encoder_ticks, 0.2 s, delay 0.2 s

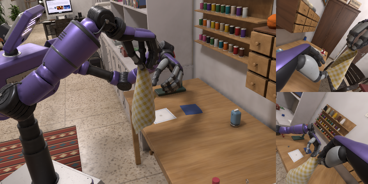R joints 104 1 -51 61 87 -77 -13, 846 171 482, 8 23 -97, 30 92 24, 0, tips 22 72 218, 37 93 221, 7 95 220, -22 88 213, -49 91 191. L joints 56 36 -7 87 90 -82 34, 853 332 311, -18 -86 -47, -98 20 0, 39, tips 26 -50 217, 36 -114 219, 7 -114 219, -22 -115 213, -48 -119 191. Torso joints 315. Camera 1422 -812 860, -48 77 -42, 86 50 -9
3236,2064,1463,2737,3040,1172,1901,0,22,72,218,37,93,221,7,95,220,-22,88,213,-49,91,191,2684,2452,1973,3043,3073,1114,2431,39,26,-50,217,36,-114,219,7,-114,219,-22,-115,213,-48,-119,191,315

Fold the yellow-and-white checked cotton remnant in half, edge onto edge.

3236,2064,1463,2736,3040,1172,1900,0,29,103,207,35,73,214,8,85,216,-22,89,213,-48,92,191,2684,2452,1973,3043,3074,1114,2431,39,26,-49,217,36,-114,219,7,-114,219,-22,-115,213,-48,-119,191,315
